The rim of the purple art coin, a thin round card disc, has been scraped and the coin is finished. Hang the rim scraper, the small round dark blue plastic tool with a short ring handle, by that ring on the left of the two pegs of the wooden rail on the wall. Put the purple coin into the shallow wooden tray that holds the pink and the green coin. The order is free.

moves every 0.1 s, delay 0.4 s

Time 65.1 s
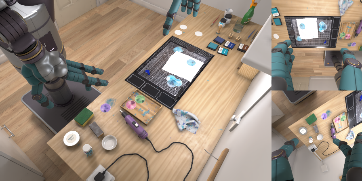C554 R430670366524597499593477530147t500408732i537661710m500583735r463661710e352492393 L559644468500600500437500423202t500620732i537383734m500383734r463383734e462514504

R495551536503516491500t500503500e529548461
R495550535503515492500t500504500m500498500e531556461
R495548535503515492500t500507500i500499500m500492500r500499500
R496546532503514492500t500502500i500506494m500501500r500506495
R499547529503513493500i500506494
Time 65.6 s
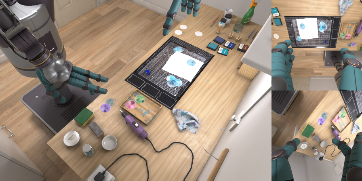C554 R429696384536593492593464500139t500412732i537660711m500579735r463660711e368508383 L559644468500600500437500423202t500620732i537383734m500383734r463383734e462514504

R504548524503511494500i500504497m500506500r500508493
R511548514502507495500i500504496r500506495
R516546504501503497500i500506494
R517539497r500502498
R515529495501500499500
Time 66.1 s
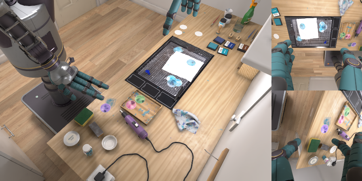C554 R428719398543589485586455476135t500416732i537658712m500579735r463661710e384534373 L559644468500600500437500423202t500620732i537383734m500383734r463383734e462514504

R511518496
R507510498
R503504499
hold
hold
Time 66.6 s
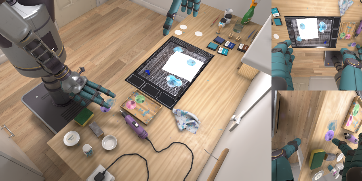C554 R437740399545588483583452470136t500417732i537664706m500581735r463664707e396562370 L559644468500600500437500423202t500620732i537383734m500383734r463383734e461514504

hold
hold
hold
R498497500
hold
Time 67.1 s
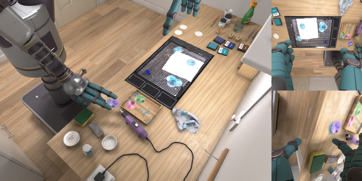C554 R438742398545588484583452471136t500417732i537664706m500581735r463664707e396563370 L559644468500600500437500423202t500620732i537383734m500383734r463383734e462514504

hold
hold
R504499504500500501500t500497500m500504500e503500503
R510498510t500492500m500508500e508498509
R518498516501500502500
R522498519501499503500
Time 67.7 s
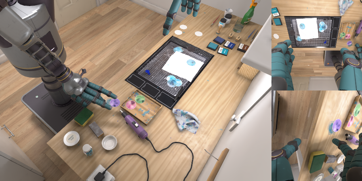C554 R438741398545588484583452471136t500417732i537664706m500581735r463664707e396563369 L559644468500600500437500423202t500620732i537383734m500383734r463383734e462514504

R521498518501499503500
R517498516
R510498510501500501500
R506498506
R503498502
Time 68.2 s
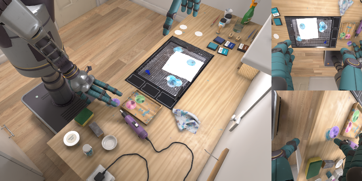C554 R446742406542590485585456471150t500409732i537664706m500588735r463664707e402560378 L559645468500600500437500423202t500620732i537383734m500383734r463383734e462514504

hold
hold
hold
Li500497499r500497499
Li500485494r500485494
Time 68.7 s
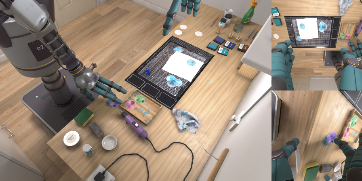C554 R450742409541590486585457470151t500409732i537664706m500588735r463664707e405559383 L559644468500600500437500423202t500620732i537383734m500383734r463383734e461514504

Li500477489r500477489
Li500470484r500470484
Li500471482r500471482
Li500475482r500475482
hold
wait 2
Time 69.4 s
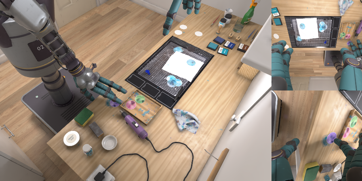C554 R450742409541590486585457470151t500409732i537664706m500588735r463664707e405559382 L559644468500600500437500423202t500620732i537361725m500383734r463361725e462514504

hold
hold
hold
hold
hold
hold
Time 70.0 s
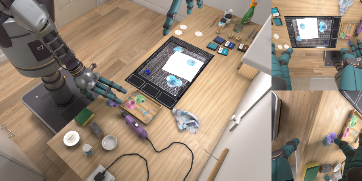C554 R450742409541590486585457470151t500409732i537664706m500588735r463664707e405559382 L559644468500600500437500423202t500619732i537336707m500383734r463336707e462514504

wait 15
R499501500
R499503500
R499505500
R499505500
R499504500
R499504500
R499504500
R499504500
R499504500
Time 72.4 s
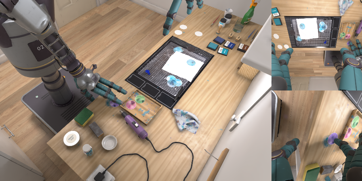C554 R450744409541590486585457470151t500409732i537664706m500588735r463664707e406562382 L559644468500600500437500423202t500619732i537336707m500383734r463336707e462514504

R498505500
R498505500
R499497500
hold
hold
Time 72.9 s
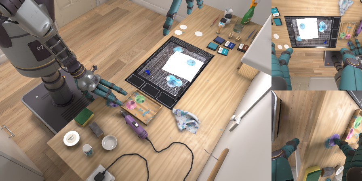C554 R450747409541590486585457470152t500409732i537664706m500589735r463664707e406565382 L559644468500600500437500423202t500619732i537336707m500383734r463336707e462514504

hold
hold
hold
R492500500
R486501501
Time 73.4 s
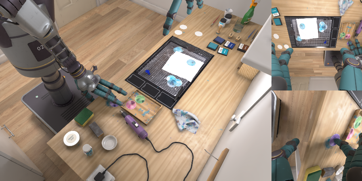C554 R450747409541590486585456470152t500409732i537664706m500589734r463664707e406565382 L559645468500600500437500423202t500619732i537336707m500383734r463336707e462514504

R478500502
R473499503
R467499503m500497501
R464500503
R463500503m500497500
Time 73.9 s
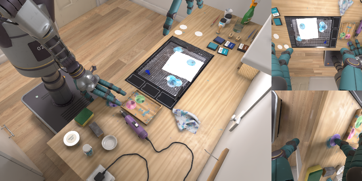C554 R447747410541590486585457470154t500409732i537664706m500591734r463664707e405566380 L559644468500600500437500423202t500619732i537336707m500383734r463336707e462514504

R463500504
R467500504m500497500
R472500503e495509491
R479500502e497507495
R486500501e498505497
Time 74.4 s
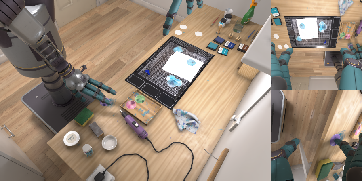C554 R431747411542590486585456470152t500409732i537664706m500589735r463664707e402570374 L559644468500600500437500423202t500619732i537336707m500383734r463336707e462514504

R492500501e500500499
R496498500e500497500
R498492500m500497501e499491501
R499486500e499485503
R499488500m500499500e499487502
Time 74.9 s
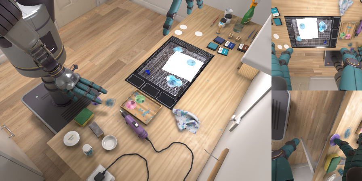C554 R420747412542590486585456470152t500409732i537664706m500589734r463664707e400573371 L559644468500600500437500423202t500619732i537336707m500383734r463336707e462514504

Rm500502500e500495502
hold
hold
R502498499499501497500t500503500m500498500
R503498499499501494500t500509500m500492500
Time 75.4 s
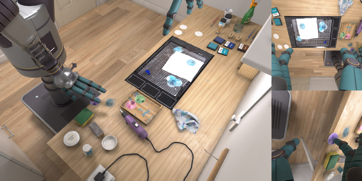C554 R419744412541590486585457470150t500409732i537664706m500587735r463664707e399569372 L559644468500600500437500423202t500619732i537336707m500383734r463336707e462514504

R504498499500502490500t500512500m500490500e490526483
R506498498500503488500m500489500e488533481
R507499498499503486500t500507500m500489500
R508498498499502486500t500504500m500489500
R507499498499502486500t500505500m500489500
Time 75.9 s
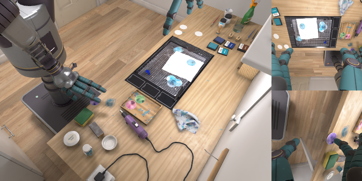C554 R421743412545588485583452470142t500413732i537664706m500584735r463664707e398574369 L559644468500600500437500423202t500619732i537336707m500383734r463336707e462514504

R507498498499503486500t500507500m500489500
R507498499499503485500t500509500m500488500
R507498498499503485500t500509500m500488500
R507499498499502486500t500509500m500488500
R507499498499502486500t500511500m500488500
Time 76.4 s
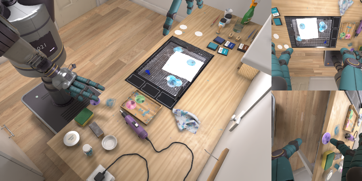C554 R426743411563576481568435466117t500423732i537664706m500567735r463664707e394591363 L559645468500600500437500423202t500619732i537336707m500383734r463336707e462514504

R506499499499503486500t500511500m500487500
R506499499499503487500t500512500m500487500
R505499499499502490500t500512500m500487500
R504499498499501492500t500512500m500487500
R502500499499501494500t500512500m500487500
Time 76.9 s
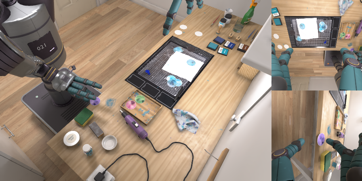C554 R431741410578559477550421464086t500436732i537664706m500550735r463664707e390610361 L559644468500600500437500423202t500619732i537336707m500383734r463336707e462514504

R500502500t500513500m500494500
Rt500513500m500495500
Rt500513500
Rt500508499m500498499
Rt500503499i500498502m500494498r500498502
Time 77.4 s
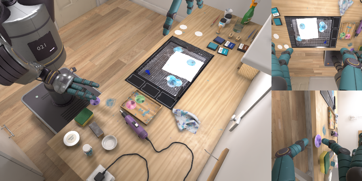C554 R433741409584547474537414464053t500451732i537664706m500532735r463664707e388619362 L559644468500600500437500423202t500619732i537336707m500383734r463336707e462514504

Rt500503500i500500501m500496500r500500499
Rt500504500m500496500r500500499
Rm500497500r500501499
Rt500505500m500495500
Rt500505500
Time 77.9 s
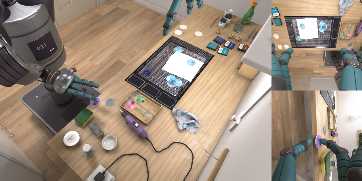C554 R433742409585547474536414464032t500466732i537664706m500526734r463664707e388620362 L559644468500600500437500423202t500619732i537336707m500383734r463336707e462514504

Rm500496500
Rt500505500m500495500
Rt500505500m500495500
Rm500495500
Rt500504500m500495500
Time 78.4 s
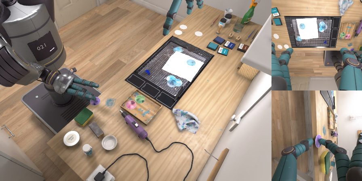C554 R434742409585547474537414464019t500472732i537664707m500519734r463664706e388620362 L559644468500600500437500423202t500619732i537336707m500383734r463336707e462514504

Rt500504500m500500499
Rt500504500m500501500
Rt500504500
Rt500504500
Rt500505500
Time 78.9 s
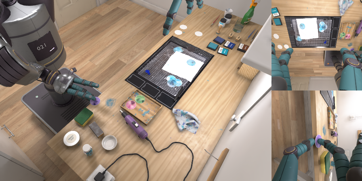C554 R434742409585547474536414464009t500477732i537664707m500514735r463664707e388620362 L559644468500600500437500423202t500619732i537336707m500383734r463336707e462514504

Rt500502499i500499501m500494498r500498501
Rt500504498i500495504m500489496r500492507
Rt500506497i500490509m500484494r500490508
Ri500490508m500486494r500490508
Rt500507497i500490508m500486494r500490508
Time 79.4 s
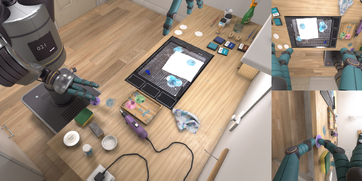C554 R434742409585547474536414464005t500483732i537664707m500516735r463664707e388620362 L559644468500600500437500423202t500619732i537336707m500383734r463336707e462514504

Ri500490508r500490507
Ri500489507r500489507
Ri500489507r500489507
Rr500489507 Lt500497500m500503500
R498496500i500490506r500489506 Lt500492500m500509500
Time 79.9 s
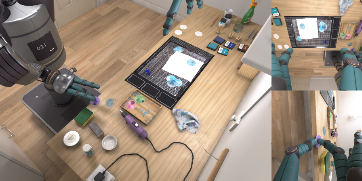C554 R434742409585546474536414464002t500483731i537653716m500514734r463652716e388620362 L559644468500600500437500423202t500619732i537336707m500383734r463336707e462514504

R498492500i500491505r500490506 Lt500488500m500512500
R498487500i500492504r500492504 Lt500489500m500511500
R499482500i500495502r500493503 Lt500492500m500511500
R500476500i500495502r500497501 Lt500494500m500511500
R503470498t500506498i500495502m500490496r500497501 Lt500494500m500511500
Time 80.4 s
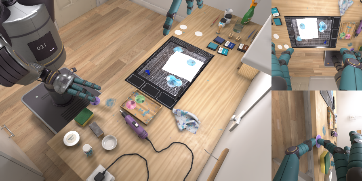C554 R433741409585546474536414464001t500484731i537637727m500513734r463634728e388619362 L559645468500600500437500423196t500614732i537336707m500390735r463336707e462514504

R514463495500500501500i500495502 Lt500493499m500511499
R527460492500499503500 Lt500493499m500511500
R545467489499498507500 Lt500492499m500512500
R558479487499497509500 Lt500492500m500513501
R565485487499497510500 Lt500491500m500512500
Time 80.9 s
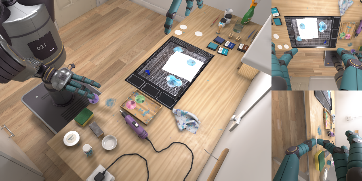C554 R434730409584547474537414464000t500485730i537627731m500510733r463626732e389606359 L559644468500600500437500423166t500601733i537336707m500407735r463336707e462514504

R565486486500497511500 Lt500491500m500512500
R564485486500497512500 Lt500490500m500511500
R564485486500497512500e508447526 Lt500490500m500512500
R564485486499497512500e510456529 Lt500490500m500512500
R564485486499498512500e514463535 Lt500490500m500512500
